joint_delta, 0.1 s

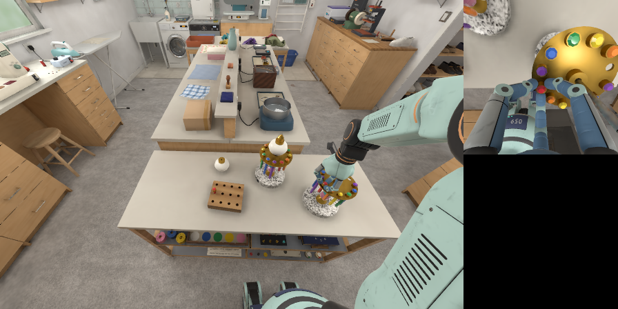R joints 21 14 116 3 42 99, 385 -155 197, 1 -2 -100, -53 -85 1, 16, tips 0 -14 147, 13 8 147, -15 9 147. Torso joints 274. Base. Camera 51 210 742, 66 0 -75, 0 -100 0

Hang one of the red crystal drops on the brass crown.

R500488494499518497505t500497500i503502500m497502500
